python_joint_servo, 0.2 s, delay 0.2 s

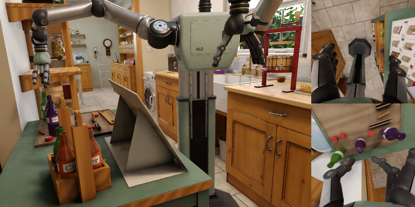R joints 42 130 -79 73 -69 37 38, 30 -806 1093, 2 0 -100, 100 8 2, 41, tips 0 -30 145, 23 102 129, 0 29 146, -23 102 129. L joints 128 4 -105 90 -77 37 -94, 483 -41 1176, 0 0 -100, 0 -100 0, 126, tips 0 76 145, 23 -74 147, 0 -74 147, -23 -74 147. Torso joints 781. Base. Camera 1215 -406 1227, -97 11 -23, 13 99 -5
right.servo_j([0.727, 2.272, -1.384, 1.268, -1.206, 0.648, 0.668])
right.gripper.move(0.041)
right.move_thumb(0.000, -0.030, 0.145)
right.move_index(0.023, 0.102, 0.129)
right.move_middle(0.000, 0.029, 0.146)
right.move_ring(-0.023, 0.102, 0.129)
left.servo_j([2.226, 0.062, -1.838, 1.573, -1.347, 0.654, -1.645])
left.gripper.move(0.126)
left.move_thumb(0.000, 0.076, 0.145)
left.move_index(0.023, -0.074, 0.147)
left.move_middle(0.000, -0.074, 0.147)
left.move_ring(-0.023, -0.074, 0.147)
torso.move(0.781)
base.move(0.000, 0.000, 0.000)

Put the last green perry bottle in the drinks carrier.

right.servo_j([0.737, 2.118, -1.649, 0.810, -1.207, 0.859, 0.702])
right.move_thumb(0.000, -0.029, 0.145)
left.servo_j([2.226, 0.061, -1.839, 1.571, -1.347, 0.655, -1.646])
